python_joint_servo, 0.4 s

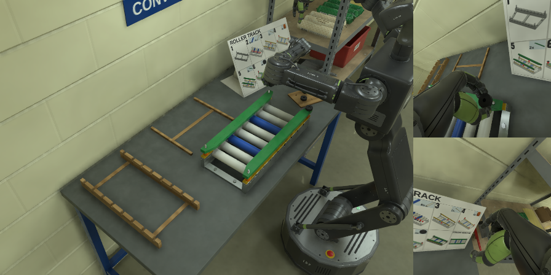R joints 110 42 -90 91 -112 101 -98, 559 -269 354, 0 0 -100, 77 -64 0, 34, tips 15 13 124, 15 81 126, 6 44 74, -10 40 66, -21 39 60. L joints 94 13 -100 98 62 -102 124, 488 37 164, 0 0 -100, -77 -64 0, 25, tips 16 -26 124, 24 -66 125, 6 -65 125, -10 -43 56, -22 -42 51. Torso joints 472. Base. Camera -158 1306 1156, 45 -55 -70, -77 -63 0
right.servo_j([1.926, 0.734, -1.565, 1.585, -1.960, 1.764, -1.706])
right.gripper.move(0.034)
right.move_thumb(0.015, 0.013, 0.124)
right.move_index(0.015, 0.081, 0.126)
right.move_middle(0.006, 0.044, 0.074)
right.move_ring(-0.010, 0.040, 0.066)
right.move_little(-0.021, 0.039, 0.060)
left.servo_j([1.639, 0.223, -1.745, 1.718, 1.084, -1.779, 2.166])
left.gripper.move(0.025)
left.move_thumb(0.016, -0.026, 0.124)
left.move_index(0.024, -0.066, 0.125)
left.move_middle(0.006, -0.065, 0.125)
left.move_ring(-0.010, -0.043, 0.056)
left.move_little(-0.022, -0.042, 0.051)
torso.move(0.472)
base.move(0.000, 0.000, 0.000)

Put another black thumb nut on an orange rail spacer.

right.servo_j([1.925, 0.733, -1.565, 1.584, -1.961, 1.763, -1.706])
right.move_index(0.015, 0.080, 0.126)
right.move_ring(-0.010, 0.040, 0.065)
left.servo_j([1.638, 0.223, -1.746, 1.717, 1.084, -1.779, 2.167])
left.gripper.move(0.010)
left.move_thumb(0.018, -0.043, 0.119)
left.move_index(0.023, -0.056, 0.123)
left.move_middle(0.006, -0.059, 0.123)
left.move_little(-0.021, -0.041, 0.051)
base.move(0.000, 0.000, 0.001)
